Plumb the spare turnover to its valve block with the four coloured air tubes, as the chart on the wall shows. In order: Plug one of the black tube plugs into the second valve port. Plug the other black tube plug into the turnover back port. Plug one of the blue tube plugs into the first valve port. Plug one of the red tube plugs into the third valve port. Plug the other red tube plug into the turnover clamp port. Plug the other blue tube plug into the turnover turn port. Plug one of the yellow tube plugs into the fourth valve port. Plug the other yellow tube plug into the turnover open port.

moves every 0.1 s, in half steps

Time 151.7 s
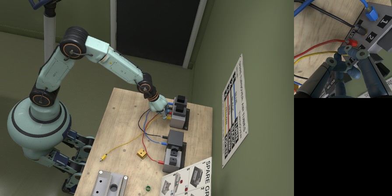C550 R553773449552585490583447483020t500528602i509490641m492490641e447673460

R504502499
R491506502
R484508503499500498500
R483506504
R490506503
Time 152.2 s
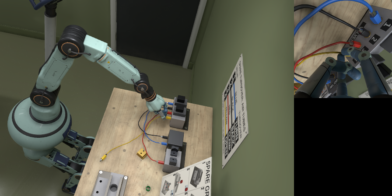C550 R550774449553584490582446483013t500528600i508500645m493499645e445672460

R494504502t500500502
Ri486496492m514497492
Rm514496492
Ri504503499m496503499
Rt500500499i508505500m492505500
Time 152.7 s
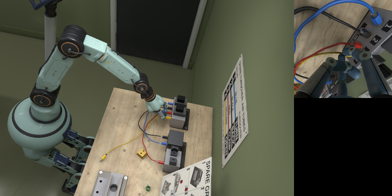C550 R549774449553584489582446483016t500528602i510502645m491502645e444671460

Rt500500498i508505499m492505499
Ri508505499m492505499
Ri505504501m495505501
Ri501503502m498504502
Rt500500501m500502502
